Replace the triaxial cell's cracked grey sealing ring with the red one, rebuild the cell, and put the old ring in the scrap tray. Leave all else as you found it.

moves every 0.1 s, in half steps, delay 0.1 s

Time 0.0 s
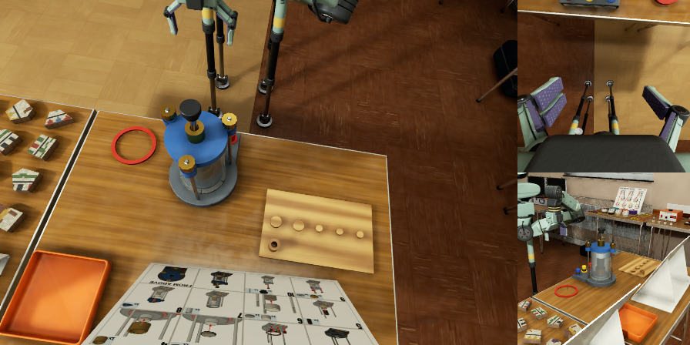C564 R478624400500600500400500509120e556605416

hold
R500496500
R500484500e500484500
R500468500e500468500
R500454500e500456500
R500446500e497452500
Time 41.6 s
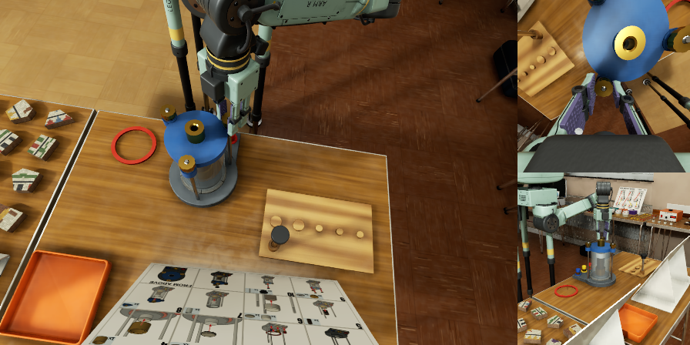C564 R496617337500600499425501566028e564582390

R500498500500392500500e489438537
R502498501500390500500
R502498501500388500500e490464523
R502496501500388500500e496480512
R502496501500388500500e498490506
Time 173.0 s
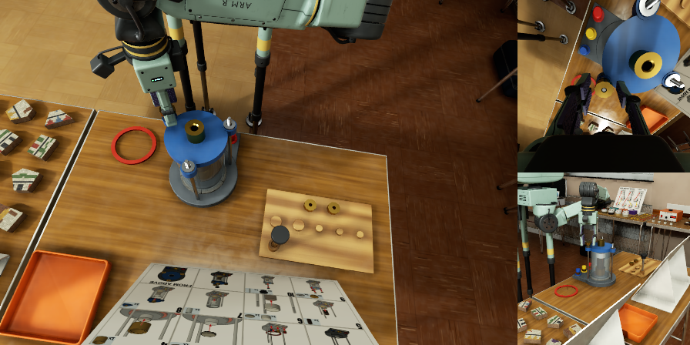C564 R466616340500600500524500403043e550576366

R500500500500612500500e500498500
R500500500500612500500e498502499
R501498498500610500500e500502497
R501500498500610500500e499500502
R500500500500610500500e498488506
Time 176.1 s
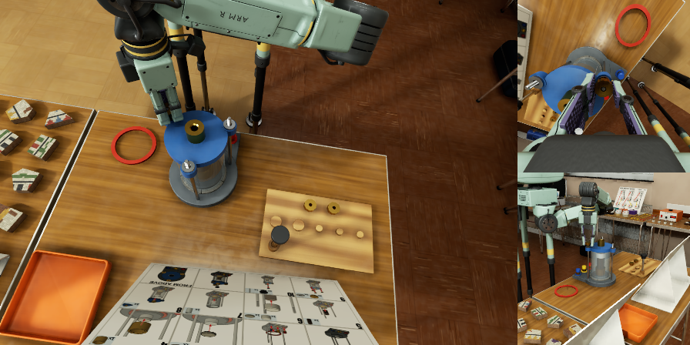C564 R466616340500600499461501592028e548585361

R500500500500452500500e505468519
R500500500500424500500
R500500500500404500500
R500500500500392500500e502438540
R500500500500388500500
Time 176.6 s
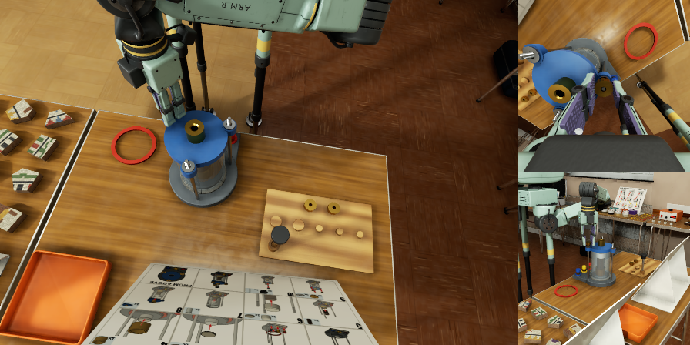C564 R466616340500600499422501562028e549577366

R500500500500386500500e500460526
R500500500500390500500e501490506
R500498500499392502500e502500501
R502498501499390502500e503500502
R502498501500390500500e500498503
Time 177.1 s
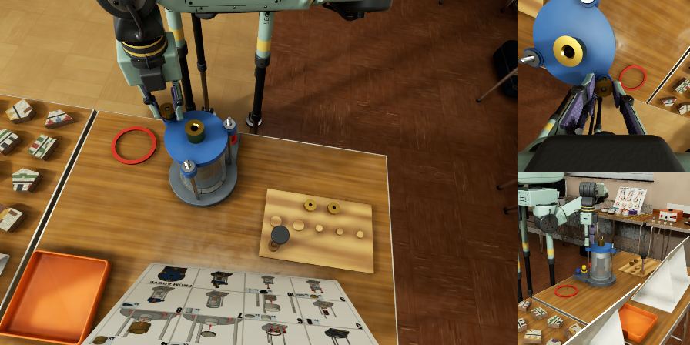C564 R465616340500600500405500467028e549568372

R503500500500390500500e500496503
R503500500500390500500e500498503
R502498501500388500500e501502498
R502498501500390500500e501506496
R503498500500390500500e499494504
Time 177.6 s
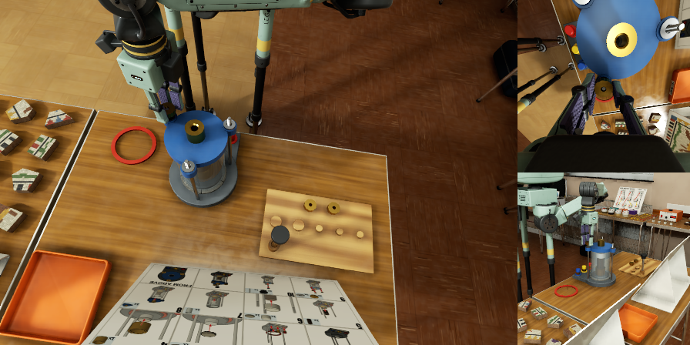C564 R465616340500600499477499403028e549568372

R503498502500390500500e499494504
R503498502500390500500e500500500
R503500502502390501500e500500500
R502500501502390501500e499498502
R502498501501390498500e500504497
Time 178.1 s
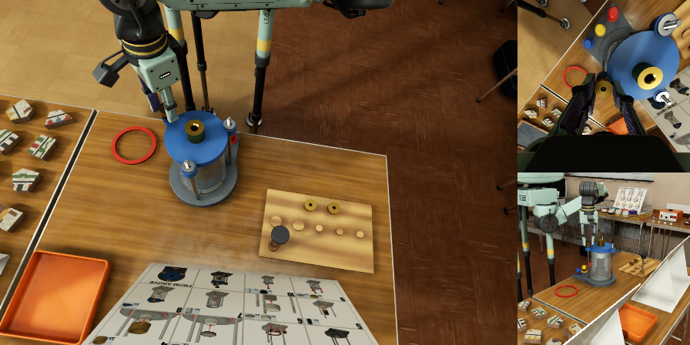C564 R465615340500600499561499421028e549567372

R502498501501390498500e499506494
R502500501500390500500e500502500
R502500501500388500500e500498503
R502498501500388500500e500496503
R502498501500390500500e500494503
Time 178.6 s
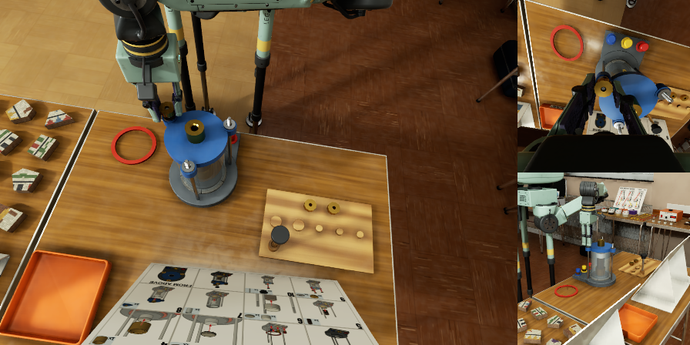C564 R466615340500600500598500519028e549568372

R500498503500388500500e499494502
R500498500500388500500e500502497
R500498500500392500500e495486509
R500500500500394500500e496476515
R500500500500410500500e497484510
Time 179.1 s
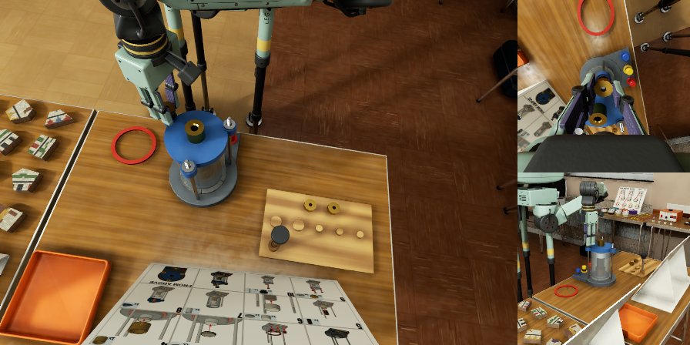C564 R466615340500600500538500592028e549566373

R498498499500436500500
R498500499500466500500
hold
hold
hold
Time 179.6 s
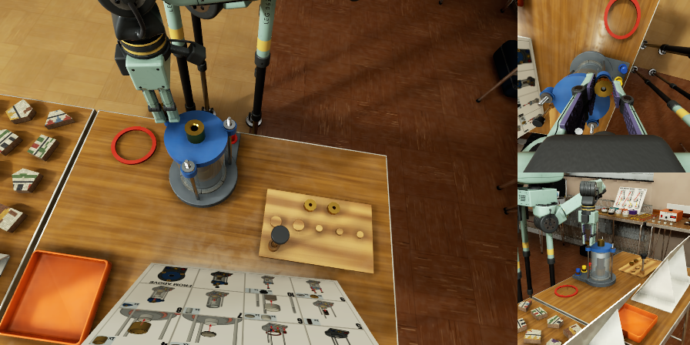C564 R466615340501600500489500599028e548562375

R500494500
R500488500
hold
hold
hold
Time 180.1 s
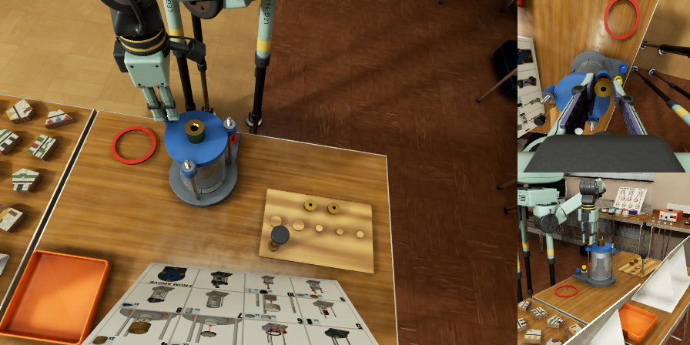C564 R466614340500600500490500599028e548561376

R500488500500514500500e502512491
R501476498500530500500
R504464498500538500500
R508460499500538500500
R528468494500540500500
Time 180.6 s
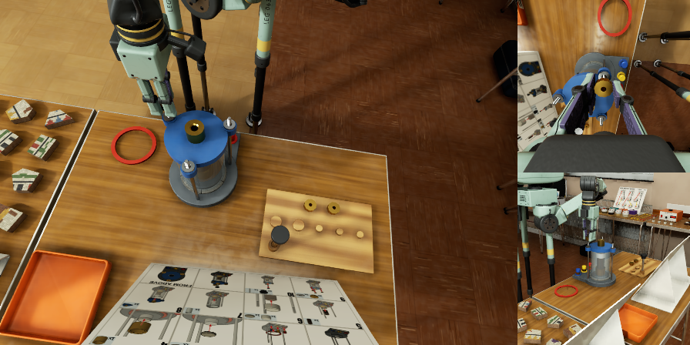C564 R466608340500600500510500599028e548564374

R551482487501540498500
R569494478501538498500
R576500471500538500500e534540525
R580504469500538500500e534518545
R583504469498538499500e528500555
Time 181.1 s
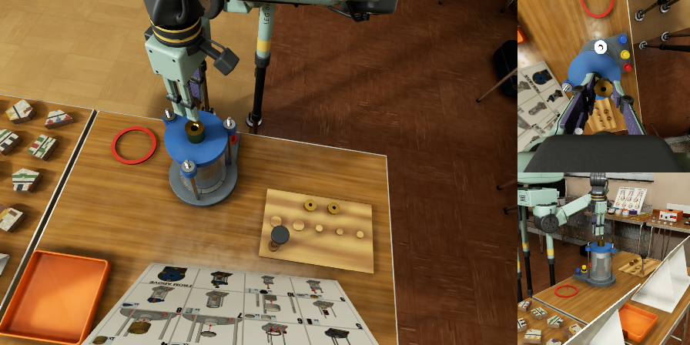C564 R481605335499600500544500590028e555573377

R584504472500538497500e524500550
R581502472500538497500e519502543
R581500472500540500500e516502541
R579500471498540499500e513496538
R580500474498538499500e511496534
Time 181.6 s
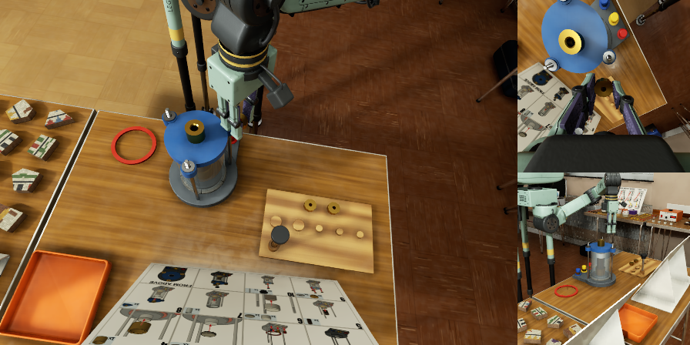C564 R503606327499600500572500569028e561574389

R580504474498538499500e508494532
R577510474500538500500
R577516474498540499500e508506519
R576526476500540497500e507504521
R576532476500538497500e508510516
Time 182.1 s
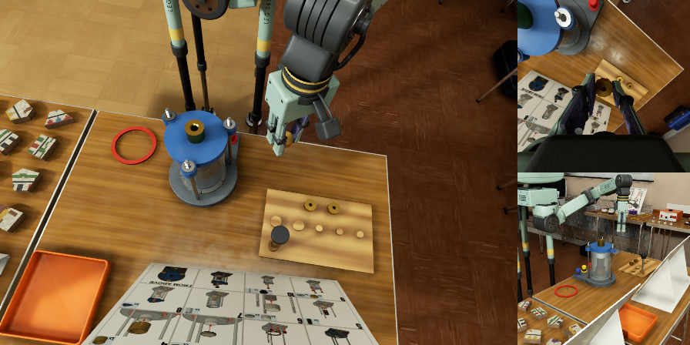C564 R523608320500600500592500540028e563575396

R573540476500538500500e508510516
R576544478500540500500e508512516
R574542484498540499500
R574542484498540499500
R572542483498538499500e509526505
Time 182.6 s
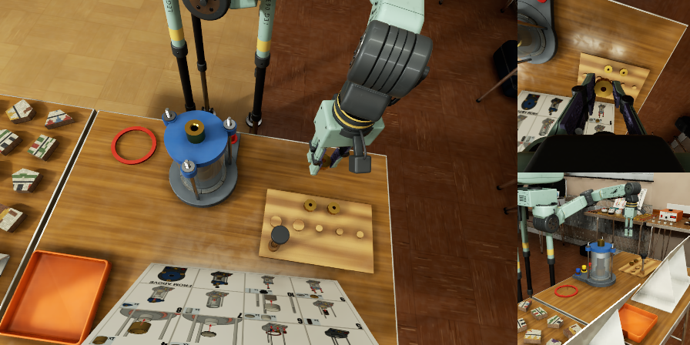C564 R541618315500600500600500509028e565578400

R572542480498538499500e503506502
R573540479498538499500
R573540479498540499500
R570544479500540500500
R566548481500540500500
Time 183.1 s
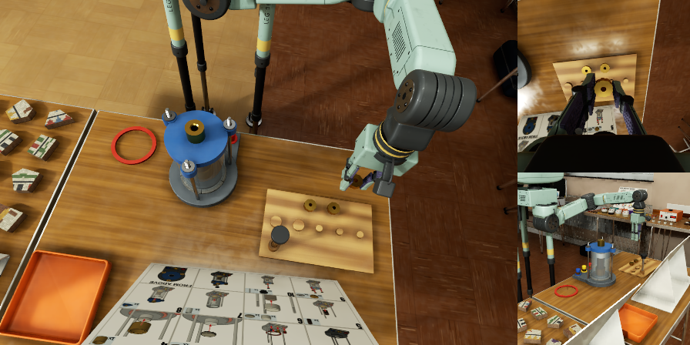C564 R562630310500600500596500471028e567584399

R558556482498538499500
R546564483500538497500
R533570488500538497500
R522576492498540499500
R511570496498538499500
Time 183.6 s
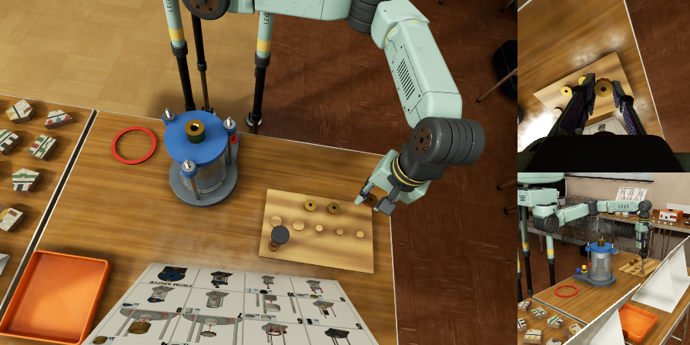C564 R575646306500600500580500440028e568593396

R504564501500538500500
R499550502500538500500
R499538502500538500500
R497530500500538500500
R497526500500536500500
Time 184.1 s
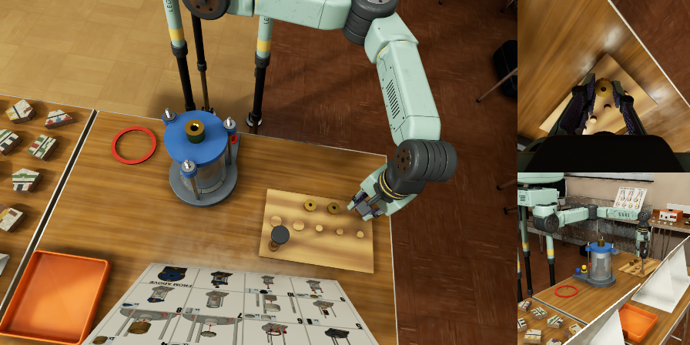C564 R575660306500600500555500416028e569601396

R497524500500524500500
R500520500
R500512500
hold
hold
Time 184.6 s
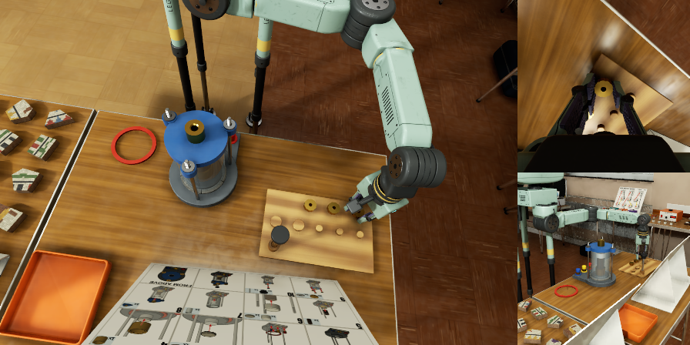C564 R575665306500600500542500409028e569604396

hold
R500500500500500500518
hold
hold
hold
hold
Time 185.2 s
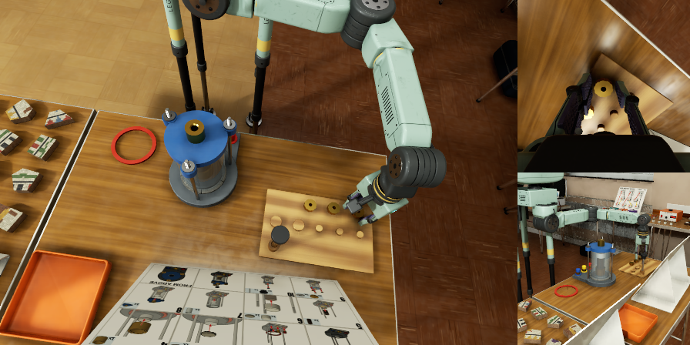C564 R575665306500600500543500409044e569604396

hold
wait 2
R500488500500514500500
R500476500500528500500
R500460500500534500500
R500452500500534500500
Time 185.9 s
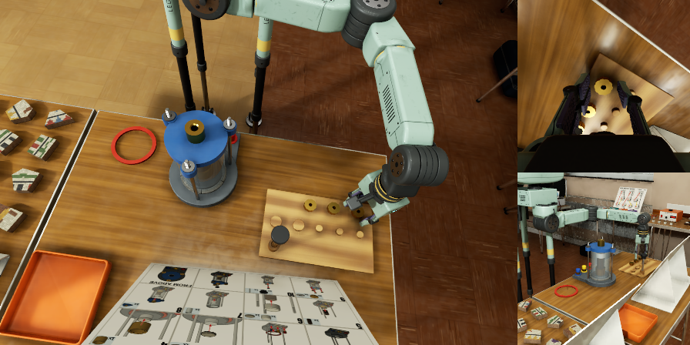C564 R575663306500600500534500406046e569603396

R499436502500534500500
R496424502500534500500
R494414501500534500500
R490414503500534500500
R478424505500532500500
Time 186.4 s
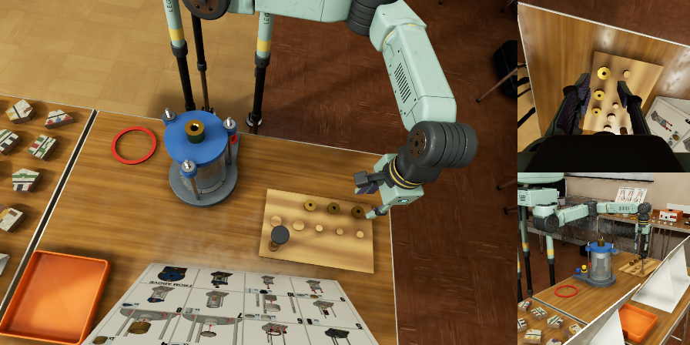C564 R574645306500600499503499400046e568594396

R461430510502534501500
R443442514502534501500
R431452516500534500500e494462513
R424458519500534500500e492452517
R423456520502532501500
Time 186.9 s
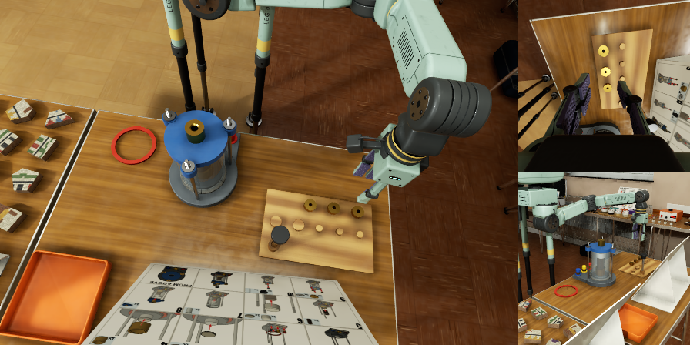C564 R563628309500600499473499404046e567585398

R423456520502532501500
R421458519502534501500
R424458519502534501500
R424456519502534501500
R424458519500532500500
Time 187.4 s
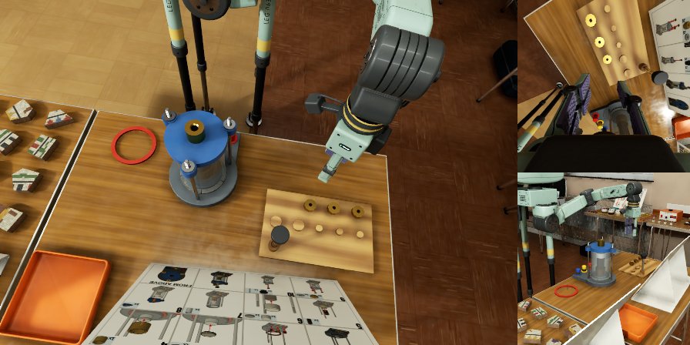C564 R545618314501600500447500415046e565577399

R423458520500534500500
R420460521502534501500
R420464521502534501503
R417472521502534501500
R417482521500534503505e487486477
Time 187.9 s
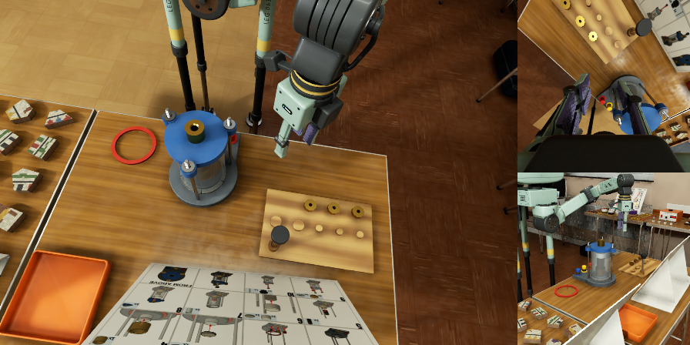C564 R522606320501600500422501437046e562572396

R414492521500532503500
R410496520502534501500
R407498521502534501500
R409498522500534500504
R415498520500532500500
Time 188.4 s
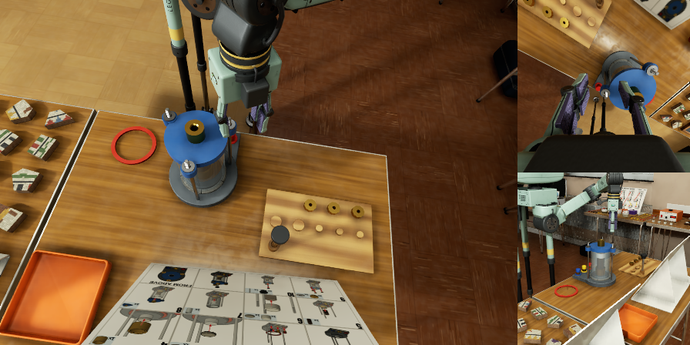C564 R499604325501600500407500464051e559569388

R425498517502532501500e477492459
R438502514502534501500
R454506510500534503500
R472514503500534503500
R487522500500532500504
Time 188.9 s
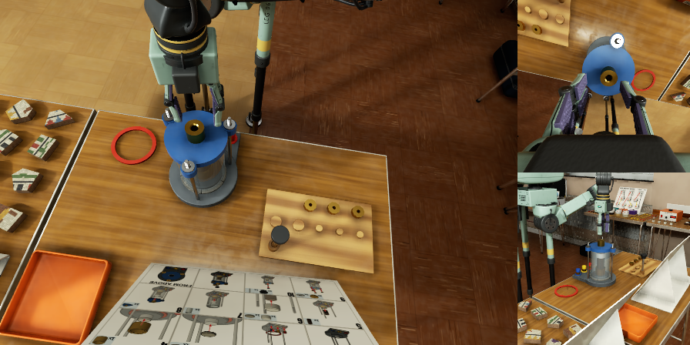C564 R481604330501600500400501493055e553568378

R496526499500520500500
R499524502
R500516500500500500497
R500506500500500500500
hold
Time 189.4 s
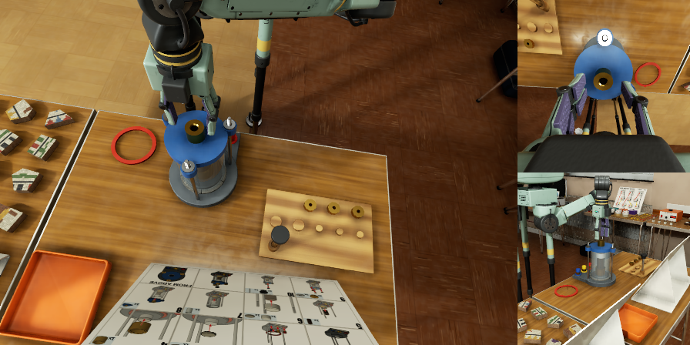C564 R479609330500600500400500508059e554573375

R500500500
hold
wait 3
R501510498500500500503
R501520498500500500494
R502530497e505508504
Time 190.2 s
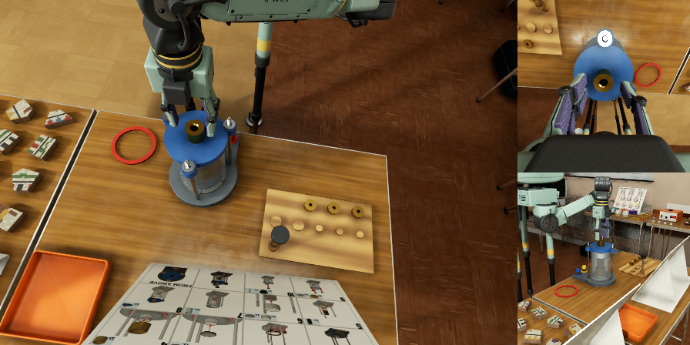C564 R479611330500600500400500509057e554574374

R501534496500500500489
R500532497
R500526497
R501514498
R500506500
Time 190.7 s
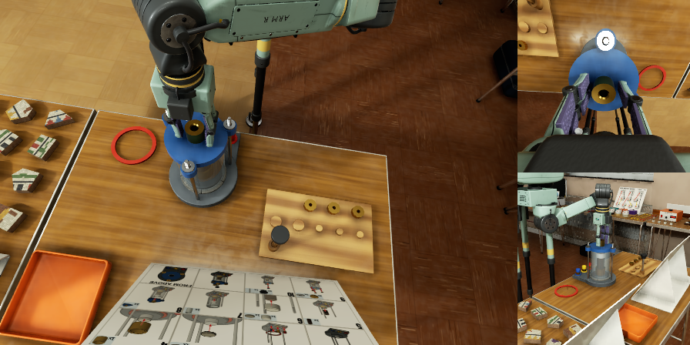C564 R480618329500600500400500509048e555576374

hold
R500500500500500500478
hold
hold
hold
hold
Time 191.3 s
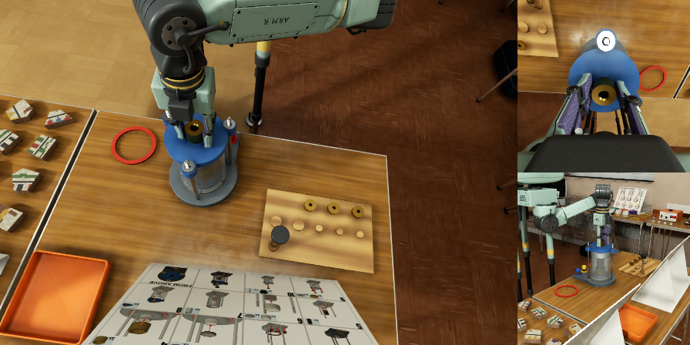C564 R480619329500600500400500509036e555577374

hold
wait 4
R500498500
R502494501
R502492501
R500490500
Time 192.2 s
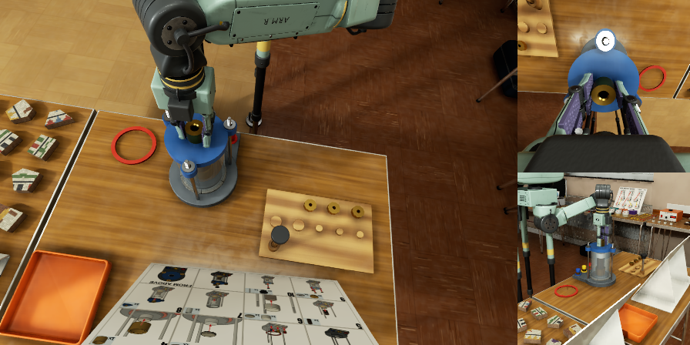C564 R480619329500600500400500509035e555577374

R500490500
hold
hold
hold
R499484502
R499474502
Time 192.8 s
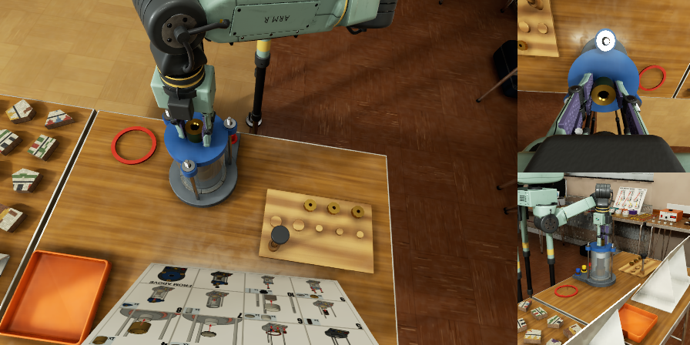C564 R480618329500600500400500509035e555577374

R500468500
R500464500
R500464500
R500468500
R498470499
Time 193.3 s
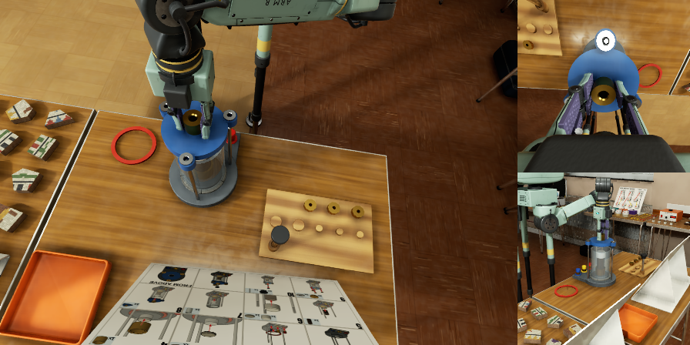C564 R480610329500600500400500509035e554574375

R497468500
R499468502
R502470501
R502472501
R500474500
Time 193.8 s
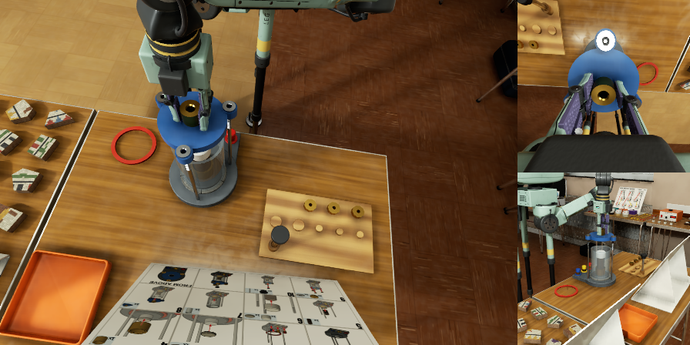C564 R480603329500600500400500509035e552571374

R500482500
hold
hold
R509494505
R521494506
R532494508e519506525
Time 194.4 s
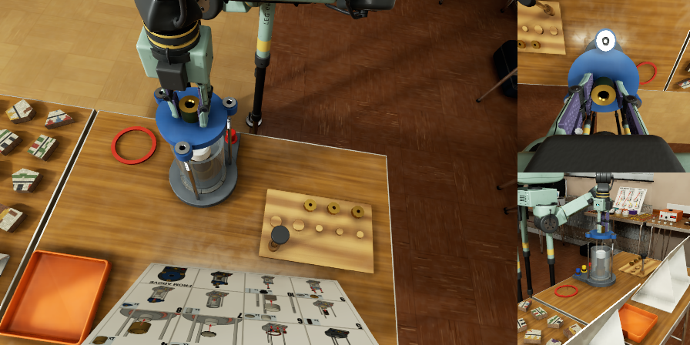C564 R480601329500600500400500509035e552570375

R541496510
R553494511e525504546
R563494514e526490564
R569494516e528492568
R570494518e526506561
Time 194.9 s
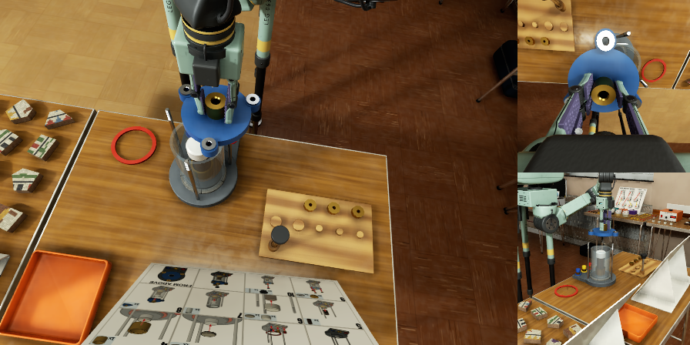C564 R492601331500600500400500509035e558571385

R573494517e521498570
R573494517e516492569
R573494517
R573498517e517516552
R572506516e510502561
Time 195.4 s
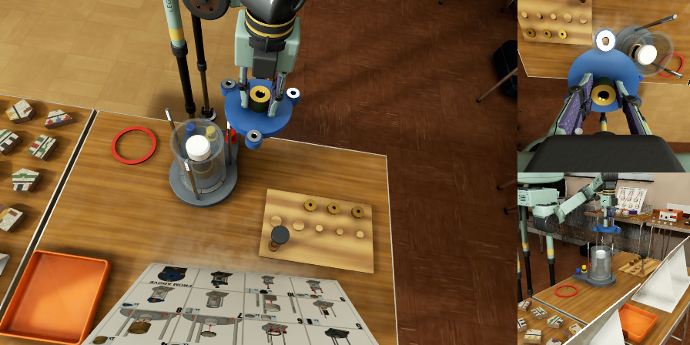C564 R511601336500600500400500509035e564572402

R573510517e508500567
R569516519
R568522518e512528546
R556530516e508518545
R546536513e500500548
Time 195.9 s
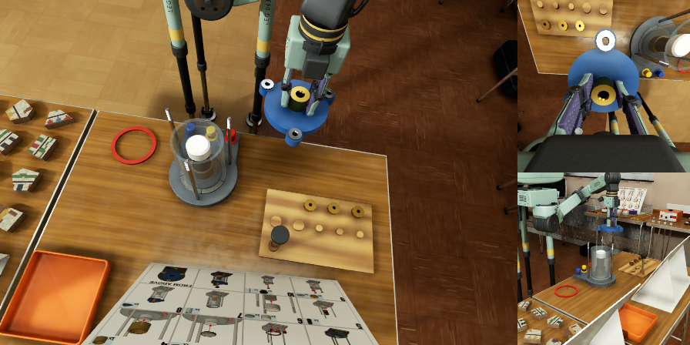C564 R528605340500600500400500509035e567576416

R531546509e500502538
R519554505
R508564503
R503566502
R500568503
